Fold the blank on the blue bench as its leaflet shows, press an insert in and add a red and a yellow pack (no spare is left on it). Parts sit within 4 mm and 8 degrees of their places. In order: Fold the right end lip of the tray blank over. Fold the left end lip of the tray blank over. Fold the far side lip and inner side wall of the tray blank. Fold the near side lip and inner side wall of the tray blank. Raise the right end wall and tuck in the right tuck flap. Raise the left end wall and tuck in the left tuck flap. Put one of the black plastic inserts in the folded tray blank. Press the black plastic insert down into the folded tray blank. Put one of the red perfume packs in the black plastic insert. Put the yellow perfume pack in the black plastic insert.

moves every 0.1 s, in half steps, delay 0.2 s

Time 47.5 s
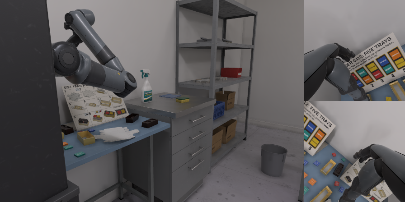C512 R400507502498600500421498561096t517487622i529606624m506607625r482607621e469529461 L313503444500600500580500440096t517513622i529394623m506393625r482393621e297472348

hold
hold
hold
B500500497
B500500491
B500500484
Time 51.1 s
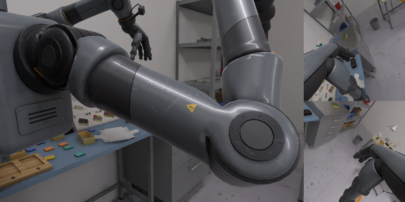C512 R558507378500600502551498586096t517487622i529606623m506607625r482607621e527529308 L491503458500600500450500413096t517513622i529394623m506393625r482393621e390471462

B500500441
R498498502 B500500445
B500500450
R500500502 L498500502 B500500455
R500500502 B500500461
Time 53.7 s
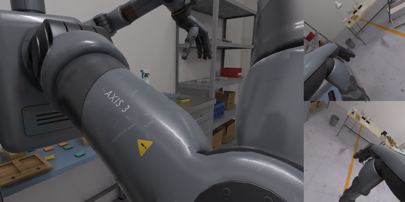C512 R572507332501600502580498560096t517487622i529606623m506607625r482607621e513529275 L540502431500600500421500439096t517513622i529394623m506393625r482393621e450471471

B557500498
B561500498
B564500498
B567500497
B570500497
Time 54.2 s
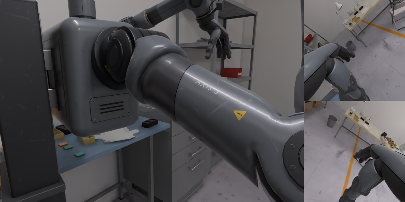C512 R596507350501600502580498560096t517487622i529606623m506607625r482607621e536529293 L565502449500600500421500439096t517513622i529394623m506393625r482393621e473471489

B572500497
B573500498
B574500498
B574500497
B574499497
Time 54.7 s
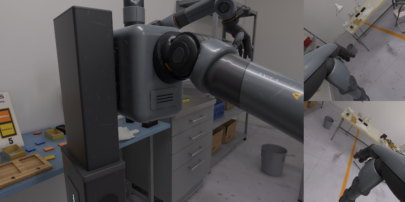C512 R627507372501600502580498559096t517487622i529606623m506607625r482607621e566529315 L596502472500600500420500440096t517513622i529394623m506393625r482393621e504471512

B573499497
B572500499
B570500500
B568500499
B565500498
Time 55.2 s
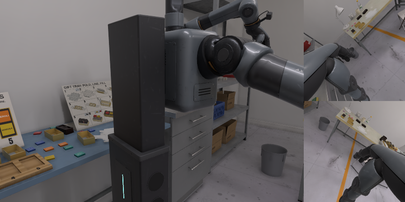C512 R658507394501600502581498559096t517487622i529606623m506607625r482607621e596529338 L629503494500600500420500441096t517513622i529394623m506393625r482393621e537471535

B563500498
B558500498
B554500498
B550500498
B545500498
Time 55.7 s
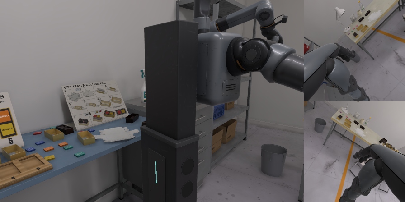C512 R686507413501600502581498558096t517487622i529606623m506607625r482607621e624529358 L656503514500600499419500441096t517513622i529394623m506393625r482393621e566471556

B540500499
B534500499
B528500499
B522500499
B516500500
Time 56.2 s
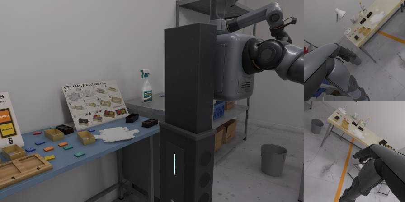C512 R703507425501600502582498558096t517487622i529606623m506607625r482607621e642529371 L674503526500600499419500442096t517513622i529394623m506393625r482393621e585471569

B510500500
hold
B501500503
B500500508
B500500515
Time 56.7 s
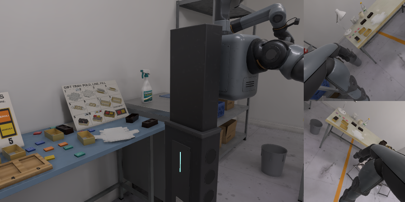C512 R708507429501600502582498558096t517487622i529606623m506607625r482607621e648529375 L679503529500600499419500442096t517513622i529394623m506393625r482393621e592471574

B500500522
R501500504 B500500527
L499500504 B500500532
R498498502 B500500537
B500500542
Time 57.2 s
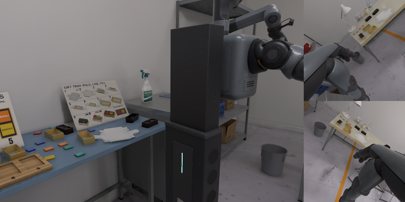C512 R710507439501600502578498563096t517487622i529606623m506607625r482607621e653529380 L674503537500600500423500436096t517513622i529394623m506393625r482393621e585471575

L498500502 B500500547
R500500502 B500500552
B500500557
B500500561
B500500564
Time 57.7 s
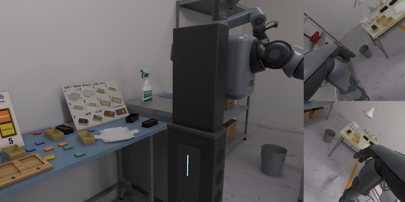C512 R712507465500600502566498575096t517487622i529606623m506607625r482607621e666529396 L660502556500600500435500424096t517513622i529394623m506393625r482393621e567471578

R498500502 B500500568
B500500572
L498500500 B500500576
B500500579
B500500582
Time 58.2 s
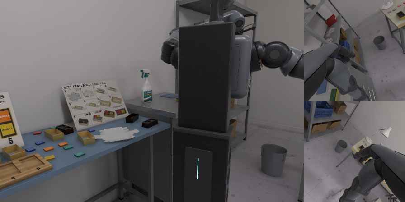C512 R707507503500600502545498589096t517487622i529606623m506607625r482607621e679529424 L634503578500600500456500410096t517513622i529394623m506393625r482393621e539471576

R498498500 B500500583
L498498500 B500500584
B500500587
B500500588
B500500589
